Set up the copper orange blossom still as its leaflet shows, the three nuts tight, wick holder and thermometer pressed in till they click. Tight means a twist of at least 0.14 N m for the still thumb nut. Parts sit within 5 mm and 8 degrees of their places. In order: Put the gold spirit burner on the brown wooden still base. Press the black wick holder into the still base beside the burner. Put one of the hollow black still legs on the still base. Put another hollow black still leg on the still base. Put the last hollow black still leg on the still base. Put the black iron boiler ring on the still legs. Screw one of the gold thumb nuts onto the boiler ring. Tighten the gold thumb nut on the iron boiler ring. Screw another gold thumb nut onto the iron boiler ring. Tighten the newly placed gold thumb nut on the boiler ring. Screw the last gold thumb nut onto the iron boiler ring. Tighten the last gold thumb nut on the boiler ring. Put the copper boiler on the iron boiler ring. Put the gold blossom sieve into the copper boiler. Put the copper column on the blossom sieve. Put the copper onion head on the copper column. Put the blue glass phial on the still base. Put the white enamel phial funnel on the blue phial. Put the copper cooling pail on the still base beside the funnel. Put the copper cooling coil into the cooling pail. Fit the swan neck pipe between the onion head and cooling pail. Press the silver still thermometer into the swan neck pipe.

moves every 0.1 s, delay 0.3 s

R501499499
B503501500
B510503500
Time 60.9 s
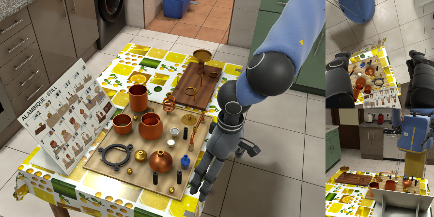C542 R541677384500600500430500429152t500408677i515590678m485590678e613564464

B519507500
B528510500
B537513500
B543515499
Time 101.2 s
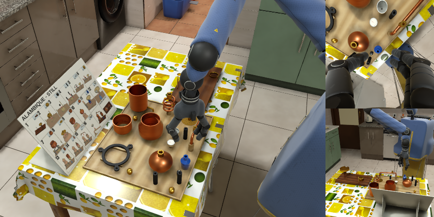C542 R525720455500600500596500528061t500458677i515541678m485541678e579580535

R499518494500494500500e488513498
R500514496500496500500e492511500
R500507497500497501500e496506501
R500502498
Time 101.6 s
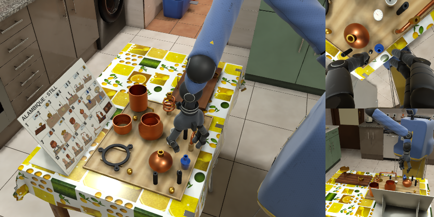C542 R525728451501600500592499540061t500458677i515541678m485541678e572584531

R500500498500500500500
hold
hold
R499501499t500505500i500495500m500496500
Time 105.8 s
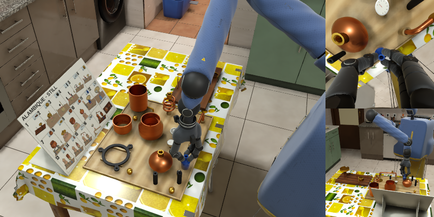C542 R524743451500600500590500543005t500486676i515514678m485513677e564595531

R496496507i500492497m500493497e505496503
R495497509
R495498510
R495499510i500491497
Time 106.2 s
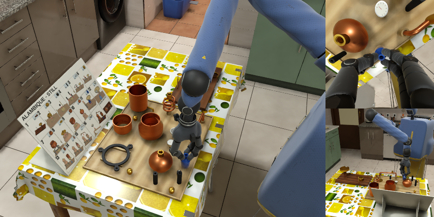C542 R524741452500600500590500543005t500486676i515514678m485513678e565594531

R496499510
R497500507t500510496m500493497
R498502503
R499504500m500492497
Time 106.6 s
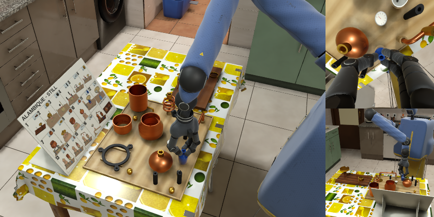C542 R521741457500600500590500543005t500486676i515514678m485513677e568593533

R500504500
hold
R500500499
hold
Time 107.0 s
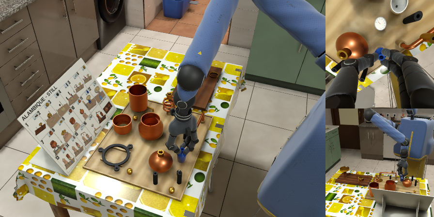C542 R520742459500600500590500543004t500486676i515514678m485513677e568594535

hold
Rt500508497i500493497m500494498
Rt500503499i500498499m500498499
Rt500499500i500501500m500501500
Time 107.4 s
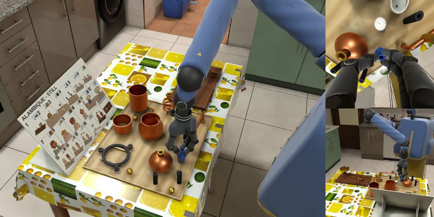C542 R520743459500600500590500543004t500486676i515514678m485513677e568595535

Rt500498500i500502500m500502500
Rt500497500i500503500m500503500
Rt500496500i500504500m500504500
Rt500492500i500507500m500508500
Rt500494500m500506500
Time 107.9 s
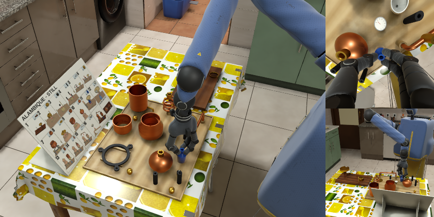C542 R520743459500600500590500543008t500484676i515515678m485514678e568595535

hold
Ri500501500
hold
hold
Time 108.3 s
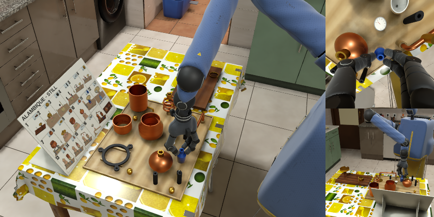C542 R520743459500600500590500543021t500477677i515521678m485521677e568595535

R500496499
R500492499
R500486498
R500482497
R499482494
R498486490
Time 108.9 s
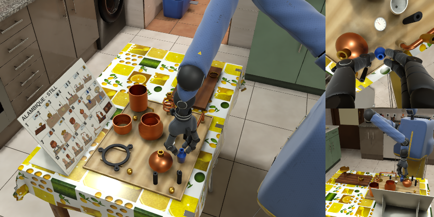C542 R520741459500600500590500543024t500476677i515522678m485522678e569594535

R497492484e494495489
R496497479e490498486
R496499477e488501486
R497499477
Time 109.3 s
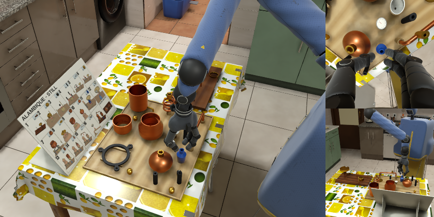C542 R520734457500600500590500543024t500476677i515522678m485522678e570590534

R497498477
R496499478
R497502482
R498506489
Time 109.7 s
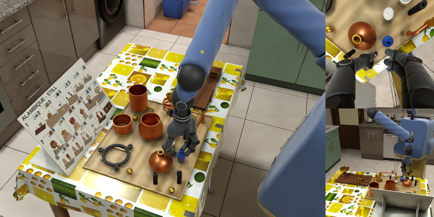C542 R518734448500600500590500543024t500476677i515522678m485522678e565589527

R499507495
R500506498
hold
hold
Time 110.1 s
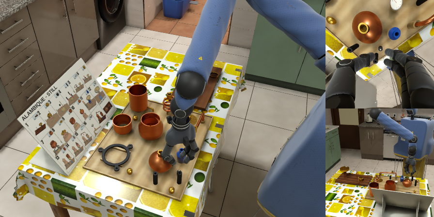C542 R517734441501600500590500543024t500476677i515522678m485522678e560591522

hold
R500503499
R500507499
R501510499
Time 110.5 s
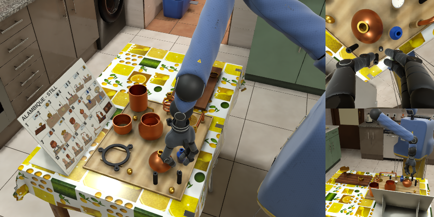C542 R517737440500600500590500543024t500476677i515522678m485522678e560592521

R501511499
R500512499
R500512499
R501512499e495508499
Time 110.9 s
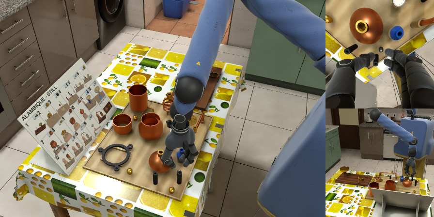C542 R517740440501600500590500543024t500476677i515522678m485522678e558594522

R501512499e495508499
R500511498e496509500
R500509499e497508501
R501507500
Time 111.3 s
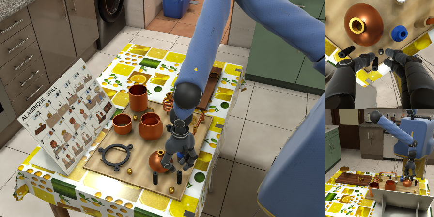C542 R517745440501600500590500543024t500476677i515522678m485522678e556598521

R501506500
R501506499
R500506499
R500505499
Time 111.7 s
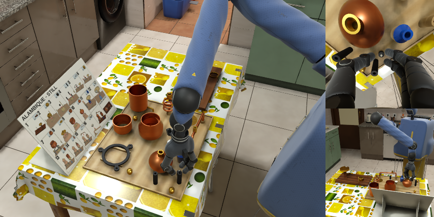C542 R517750440500600500590500543024t500476677i515522678m485522678e554601521

R500504499
R500502499
hold
hold
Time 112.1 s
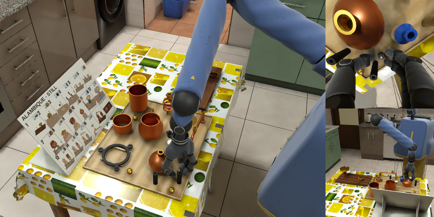C542 R517753440500600500590500543024t500476677i515522678m485522678e553603521

Rt500505500i500495500m500496500
hold
Rt500505500i500495500
Rt500505500i500495500m500496500
Rt500505500i500495500
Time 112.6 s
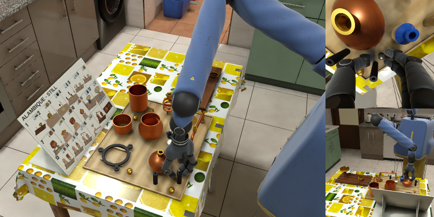C542 R517754440500600500590500543022t500477677i515521678m485522678e553604521

Rt500505500i500495500m500496500
Rt500499500i500499500m500496501
Rt500499500m500496501
Rm500499500
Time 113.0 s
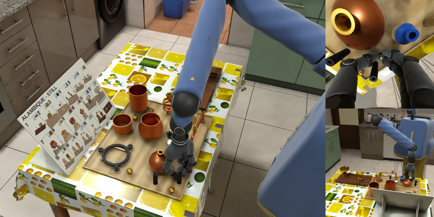C542 R517754440500600500590500543009t500484677i515515678m485517678e553604521

Rt500509497i500493498m500496498
Rt500514495i500489496m500492496
Rt500515494i500488495m500491496
Ri500488495m500490496
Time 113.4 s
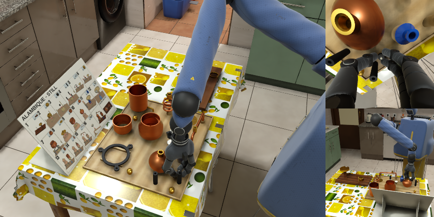C542 R517754440500600500590500543008t500483677i515515679m485514679e553604521

R500498499
R500495499
R500493499
R500491499
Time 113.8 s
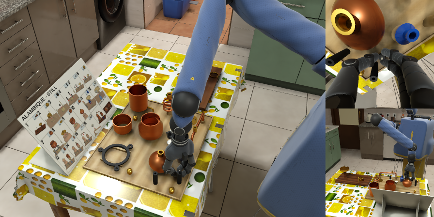C542 R517754440500600500590500543003t500487676i515513678m485512677e553604521

R500489499
R500487499
R500482499
R500475498
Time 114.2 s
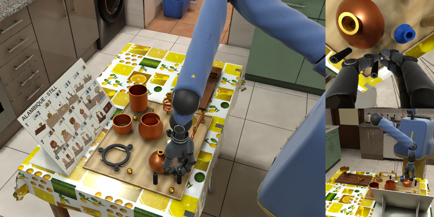C542 R517751440500600500590500543003t500487676i515513678m485512677e554602521

R500468498e512477500
R500463498e515473500
R500461499
R500462500t500514493i500486494
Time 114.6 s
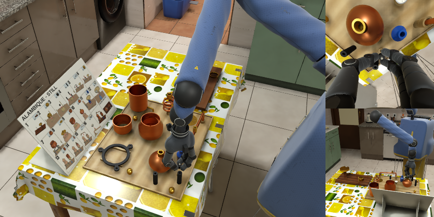C542 R517741440500600500590500543003t500487676i515513678m485512677e557597521

R501466504t500516493i500485494m500489496
R502470509t500518492i500483493m500487495
R502476515500501500500t500517492
R504482524500504500500t500515493i500485494m500489496e522489517
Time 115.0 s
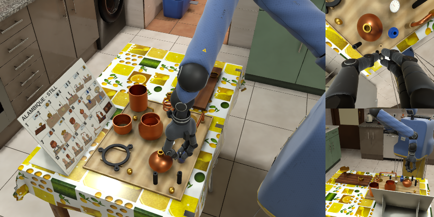C542 R517727440500600500590500543003t500487676i515513678m485512677e564585522

R505488533500506499500t500513494i500487494m500491496e525493522
R506494541500506499500t500512495i500488495m500492497e527498528
R507497545500507500500
R507498545501507500500
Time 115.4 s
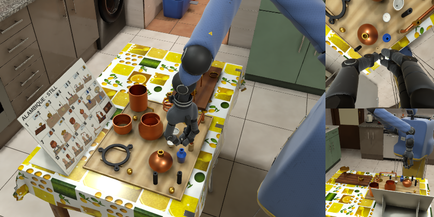C542 R518715450500600500592500539002t500488676i515513678m485512678e573578527

R506499545501506500500
R506499545501506500500t500513494i500487495m500491496e528502525
R507499545501507500500t500512495i500488495m500492497e529502524
R508499545501507499500t500513494i500487494m500491496e529503523
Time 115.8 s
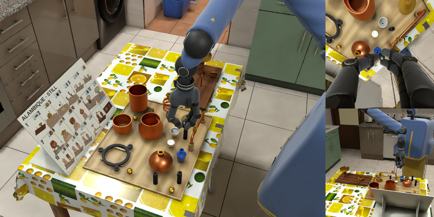C542 R521714467500600499595500531003t500487676i515513678m485512678e586578540

R508499545500507499500t500512495i500488495m500492497e529504522
R507499545501507500500t500513494i500487494e529504520
R507498545501506500500t500512495i500488495e528504519
R508498543501506500500t500513494i500487495e528505518
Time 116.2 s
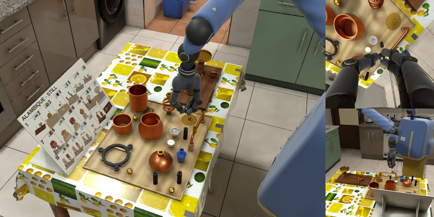C542 R525715491501600499598500519003t500487676i515513678m485512678e599579551

R508498544501507500500t500512495i500488495e527505516
R507498545501507500500e526505515
R507498547501506500500e525505514
R507498547501506500500t500514493i500486494m500491496e524506513
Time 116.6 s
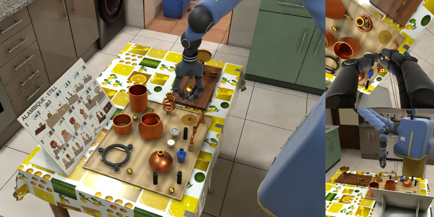C542 R528714509500600499599500511003t500487676i515513678m485512678e613581560

R507499546501507500500t500513494i500487494e522506511
R507498546501507500500t500515493i500485494m500490496
R507499545501507500500t500513495i500487495m500492497
R506499545501506500500t500512495
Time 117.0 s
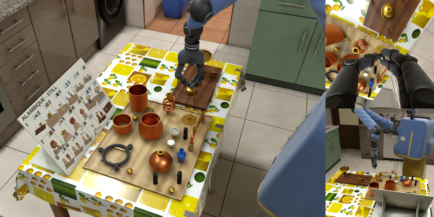C542 R531714533500600499600500500003t500487676i515513678m485512678e625583566

R506502541501506500500t500514494i500486494m500491496
R506506533501506500500t500513494i500487495m500492497e511518513
R505510524501505500500t500515493i500485494m500490496e508525515
R504512517t500517492i500484493m500489495
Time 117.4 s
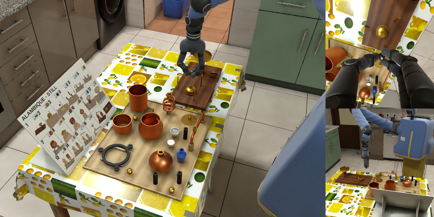C542 R534714551500600499600500491003t500487676i515513678m485512678e634586570

R502514511501501500500t500515493i500485494m500490496
R501516507t500512495i500488495m500493497
R501519503
R500522501
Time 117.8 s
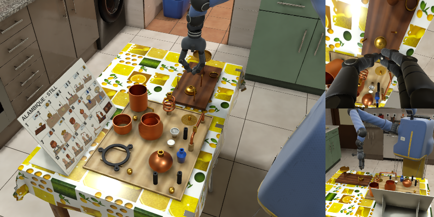C542 R537720565500600499599500484002t500488676i515513678m485512677e638593575

R499523500
R500521499
R500516499
R500510499
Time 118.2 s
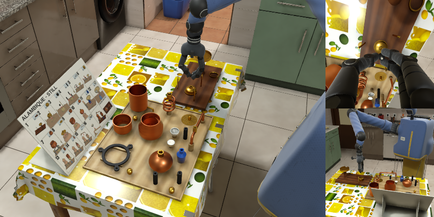C542 R537729566500600500599500483003t500487676i515513678m485512678e637599577

R501505498
hold
R500499499
hold
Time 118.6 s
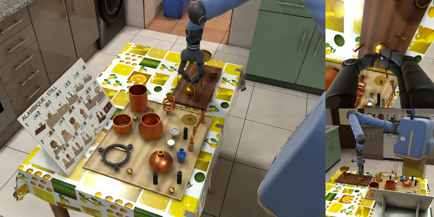C542 R537736567500600500599500483003t500487676i515513678m485512678e635603579

hold
R500500499t500514494i500486494m500491497
R500503498t500515493e499510504
R500505498i500485493m500491496e500516506
R500507498e500517506
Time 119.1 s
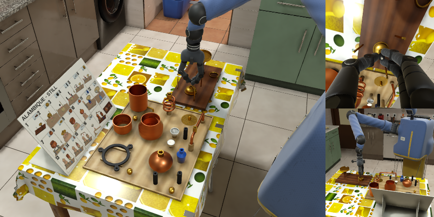C542 R537737566500600500599500483003t500487676i515513678m485512678e635604579

R500505498e500512503
R500503498e499507502
R500502498e499505501
R500501499e498504501
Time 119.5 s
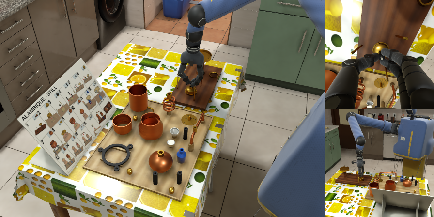C542 R537740566500600500599500483002t500487676i515513678m485512677e635609581

R500502499
R500501499
R500502499
R500502499
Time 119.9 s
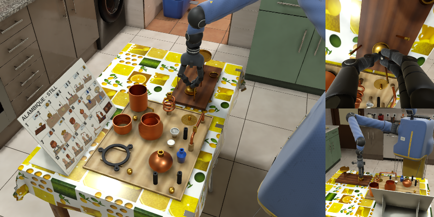C542 R537741566500600500599500483002t500487676i515513678m485512677e635610581

R500503499
R500503499t500517492i500484493m500490496
R500504499t500519491i500482492m500488496
R500504499t500521489m500485493
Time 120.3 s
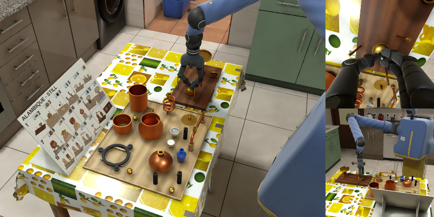C542 R537742566500600500599500483002t500488676i515513678m485512677e635611582

R500504499
hold
R500504498
R500505498
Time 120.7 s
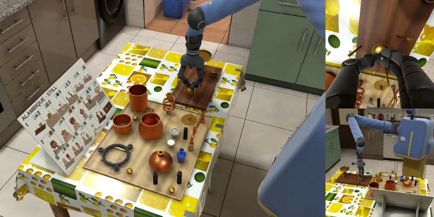C542 R536743566500600500599500483001t500488675i515513678m485512677e634611582

hold
hold
hold
R500501499
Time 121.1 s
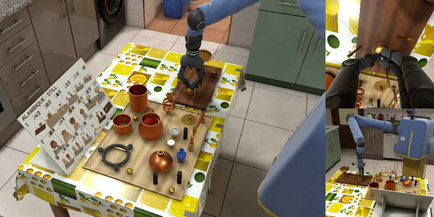C542 R536744566500600500599500483001t500488675i515513678m485511677e634612582

R500500498
R501499498
R501497498
R500496498
R500496499t500516493i500486495m500489496
R500496499t500514493i500487495m500490496
Rt500514494
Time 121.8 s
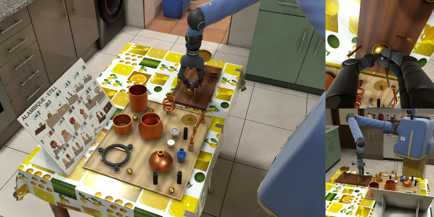C542 R537743566500600500599500483001t500488675i515513678m485511677e634612582

hold
hold
hold
R500498498
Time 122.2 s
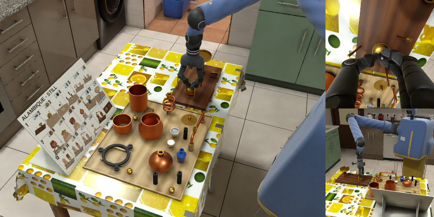C542 R537743566500600500599500483002t500488676i515513678m485512677e635611582

hold
hold
R499499498
R499500498
R500501498
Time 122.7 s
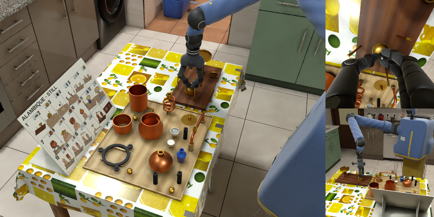C542 R537743566500600500599500483002t500488676i515513678m485512677e635611582

R500502498
R500502498
Rt500517492i500485494m500488495
Rt500519490i500484493m500487494
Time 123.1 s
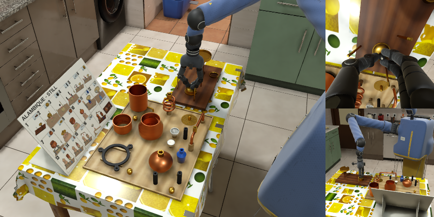C542 R536743566500600500599500483002t500488676i515513678m485512677e634612582

Rt500521489i500482492m500485493
R500499498
R500498498m500485494
R500498498
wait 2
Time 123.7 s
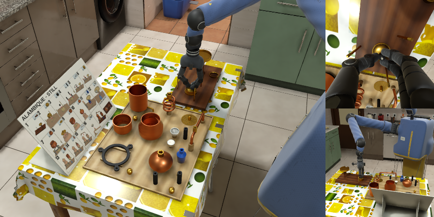C542 R536744566500600500599500483001t500488676i515513678m485511677e634612582

Rt500518491i500484493m500487494
Rt500506496i500494497m500497498
Rt500493500i500505499m500507500
Rt500488501i500509500m500511501
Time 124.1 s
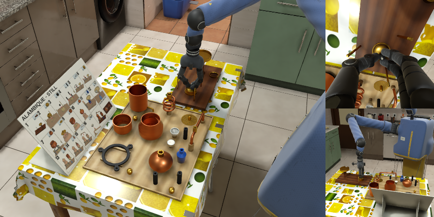C542 R536743566500600500599500483001t500488676i515513678m485511677e634612582

Rt500488502i500510501m500511502
Rt500493501i500508501m500508501
Rt500498500i500503500m500502500
Ri500500501
Ri500499500
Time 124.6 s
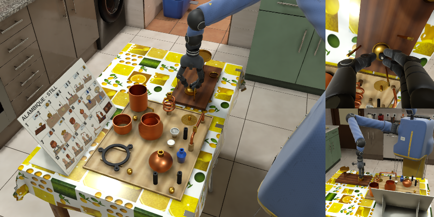C542 R536743566500600500599500483021t500478676i515521678m485521678e634612582

Rm500499500
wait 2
R500495499
R500491499
R500485499
R501478499
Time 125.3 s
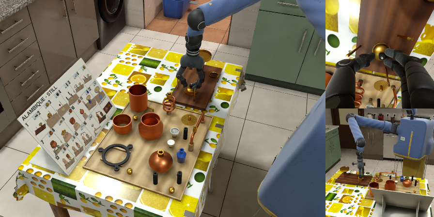C542 R536743566500600500599500483025t500476676i515523678m485523678e634612582

R501470499e505484495
R500465499
R499464496
R499466492
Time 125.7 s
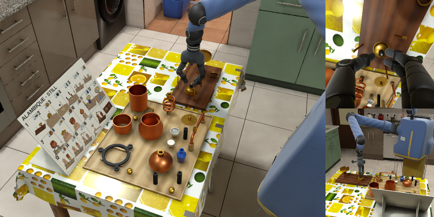C542 R537736566500600500599500483024t500476676i515523678m485523678e636609581

R498473484500501499500
R496479474500502499500
R494488461500502499500e487492494
R493494451500502500500e482494493
